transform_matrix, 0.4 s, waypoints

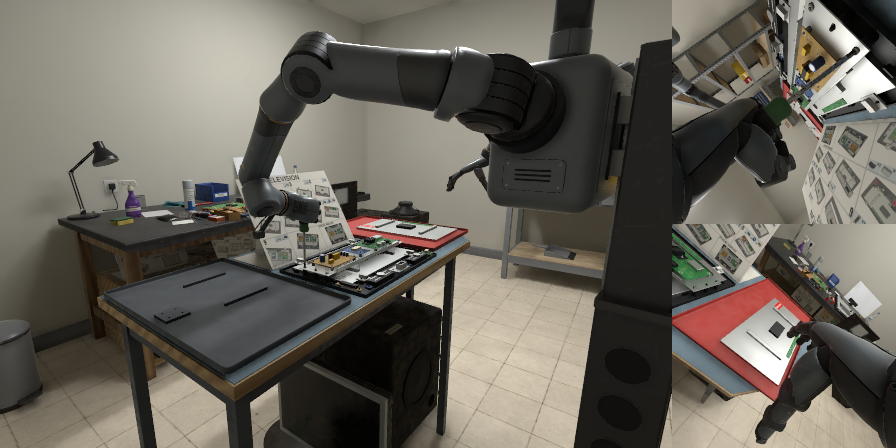R 469 -515 183, 0 0 -100, 98 21 0, 96, tips 17 -26 116, 31 121 114, 6 122 115, -20 122 111. L 637 148 173, 74 -65 -17, 67 71 21, 0, tips 23 -35 94, 25 -44 67, 6 -38 65, -13 -37 59. Base. Camera -164 804 370, 70 -68 -22, -70 -72 -1
right matrix: -0.210 0.978 0.001 0.469 0.978 0.210 0.002 -0.515 0.002 0.002 -1.000 0.183; gripper: 0.096; thumb: 0.017 -0.026 0.116; index: 0.031 0.121 0.114; middle: 0.006 0.122 0.115; ring: -0.020 0.122 0.111
left matrix: 0.014 0.672 0.740 0.637 0.270 0.710 -0.650 0.148 -0.963 0.209 -0.171 0.173; gripper: 0.000; thumb: 0.023 -0.035 0.094; index: 0.025 -0.044 0.067; middle: 0.006 -0.038 0.065; ring: -0.013 -0.037 0.059
base: 0.000 0.000 0.000

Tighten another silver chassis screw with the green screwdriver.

right matrix: -0.210 0.978 0.001 0.469 0.978 0.210 0.002 -0.515 0.002 0.001 -1.000 0.183; thumb: 0.016 -0.030 0.114; index: 0.030 0.121 0.114
left matrix: 0.053 0.778 0.626 0.629 0.262 0.594 -0.761 0.142 -0.964 0.204 -0.172 0.171; thumb: 0.023 -0.036 0.094; index: 0.025 -0.045 0.064; middle: 0.006 -0.039 0.059; ring: -0.013 -0.038 0.060
